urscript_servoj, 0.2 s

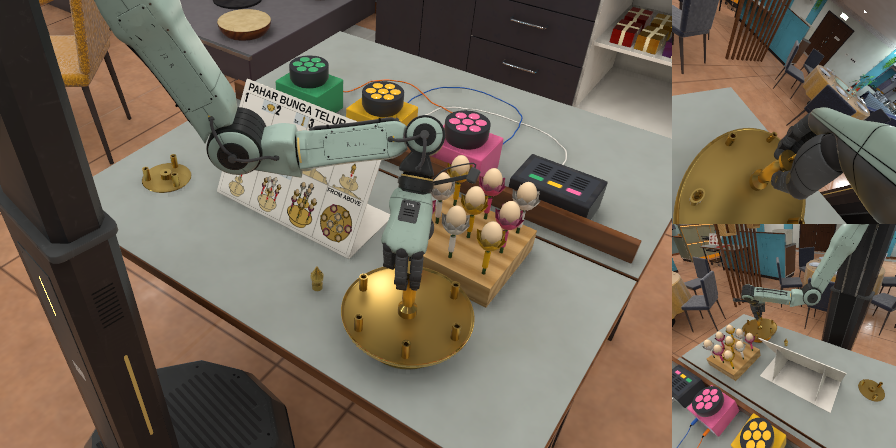R joints 47 19 81 -38 -107 96, 331 -452 175, 0 -1 -100, -88 -47 1, 18, tips 18 35 149, 31 72 150, 9 72 150, -14 51 68. Torso joints 837. Base. Camera -371 -978 1060, 52 54 -66, 72 -69 0
servoj([0.8186, 0.3384, 1.4105, -0.6604, -1.8661, 1.6785])
rq_move(215)
set_thumb([0.018, 0.035, 0.149])
set_index([0.031, 0.072, 0.150])
set_middle([0.009, 0.072, 0.150])
set_ring([-0.014, 0.051, 0.068])
set_torso([0.837])
set_base([0.000, 0.000, 0.0000])

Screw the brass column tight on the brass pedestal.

servoj([0.8198, 0.3536, 1.3884, -0.6530, -1.8820, 1.6997])
rq_move(249)
set_thumb([0.022, 0.044, 0.147])
set_index([0.030, 0.069, 0.149])
set_middle([0.008, 0.068, 0.148])
set_ring([-0.013, 0.051, 0.068])
set_base([0.000, 0.000, -0.0002])
